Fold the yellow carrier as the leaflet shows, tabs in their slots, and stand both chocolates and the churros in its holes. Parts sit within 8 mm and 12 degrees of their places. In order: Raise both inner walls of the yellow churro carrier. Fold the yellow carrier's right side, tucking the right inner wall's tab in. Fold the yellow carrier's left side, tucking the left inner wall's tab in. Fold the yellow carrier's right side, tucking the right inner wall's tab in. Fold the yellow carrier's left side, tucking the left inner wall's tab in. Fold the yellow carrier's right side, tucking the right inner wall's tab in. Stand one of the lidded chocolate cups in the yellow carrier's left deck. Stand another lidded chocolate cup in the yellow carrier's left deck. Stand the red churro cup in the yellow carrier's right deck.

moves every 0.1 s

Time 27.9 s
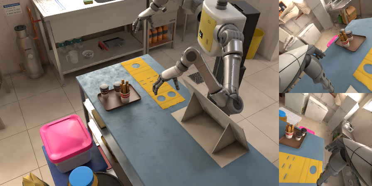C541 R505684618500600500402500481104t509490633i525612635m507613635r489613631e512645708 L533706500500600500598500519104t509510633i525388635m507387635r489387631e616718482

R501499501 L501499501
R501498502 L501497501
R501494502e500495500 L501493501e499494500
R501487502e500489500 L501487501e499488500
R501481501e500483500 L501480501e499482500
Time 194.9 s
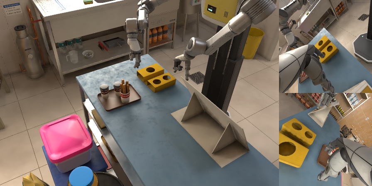C541 R486722585480598496534503406082t511502634i525601636m507600635r489544571e510673696 L559714542497597478550482416072t509510633i516389635m507453580r489456571e619595496

R466498465498519496500t499495499i500500499m500499500
R466498465498519497500t500506501i500494500m500495500r500500499
R466498465498519497500t500503500i500499500m500499500r500500501
R466498465499519497500t500506500i500498501m500498500r500499500
R465498465499519497500t500511500i500495501m500495500r500500498
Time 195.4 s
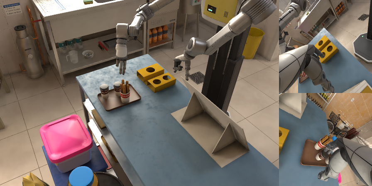C541 R468722568487599500501501400076t511505634i526598636m507597635r489543571e508677675 L559714542497597478550482416072t509510633i516389635m507453580r489456571e619595496

R465498465498519497500t500499500i500501500m500502500r500500501
R465498465498519497500m500503500r500500501
R466498466498519497500t499493499
R467499466499519497500
R469502469499519497500
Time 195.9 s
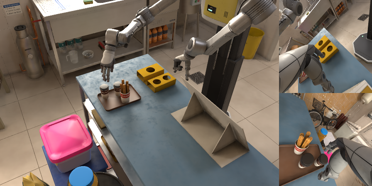C541 R451723550496600502469500405079t511503634i526599636m507599635r489543571e508673650 L559714542497597478550482416072t509510633i516389635m507453580r489456571e619595496

R473507473498518497500
R481515482499515498500
R490519490499511499500
R497513497
L501499502
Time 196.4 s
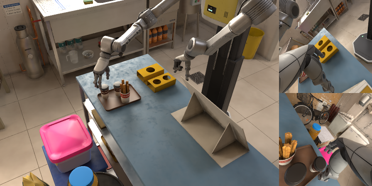C541 R444729542501600500451501413079t511503634i526599636m507599635r489543571e511669632 L559714542497597478550482415072t509510633i516389635m507453580r489456571e619595496

hold
hold
hold
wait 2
R502498502
hold
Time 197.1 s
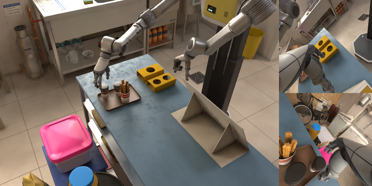C541 R443729543500600500451500413079t511503634i526599636m507599635r489543571e511670632 L559714542497597478550482415072t509510633i516389635m507453580r489456571e619595496

hold
hold
R501506501
R501514500t500502500i500499500m500498500
R502519500t500503500i500500499m500499500
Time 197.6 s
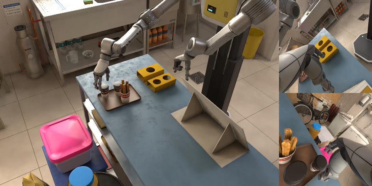C541 R443733543500600500451500413078t511504634i525598636m507598635r489543571e512670631 L559714542497597478550482416072t509510633i516389635m507453580r489456571e619595496

R502519501t500508500i500498500m500497500r500500499
R502517502t500503500r499500500
R503513502m500499500r500500501
R503506502t500506500i500495500m500497500r500500499
Rt500500501i500499500m500499500r501500500
